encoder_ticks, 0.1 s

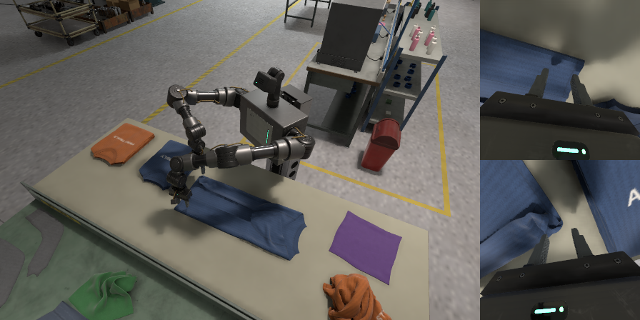R joints 105 18 -115 117 -65 4 -1, 446 -135 889, 0 0 -100, 14 -99 0, 45. L joints 99 -15 -132 46 -61 36 9, 637 11 873, 0 0 -100, 54 -84 0, 44. Torso joints 697. Base. Camera 854 812 2016, -41 -56 -72, -81 58 2
3248,2255,739,3381,1304,2098,2034,45,3171,1882,544,2566,1355,2458,2153,44,697,0,0,2048

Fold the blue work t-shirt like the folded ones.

3235,2231,733,3358,1312,2087,1928,45,3149,1843,491,2489,1371,2512,2126,51,697,0,0,2048
